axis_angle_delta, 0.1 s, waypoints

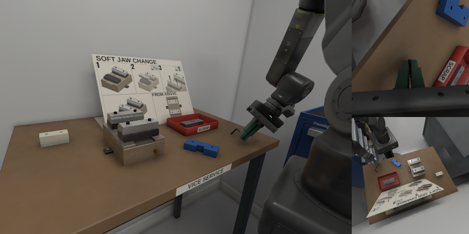R 319 -169 31, 45 36 -82, 64 51 58, 4. Camera 133 419 265, 62 -72 -31, -74 -67 7

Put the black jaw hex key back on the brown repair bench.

position: 0.1 0.0 0.0; rotation: -0.76 0.09 0.64 0.5; gripper: 1.2
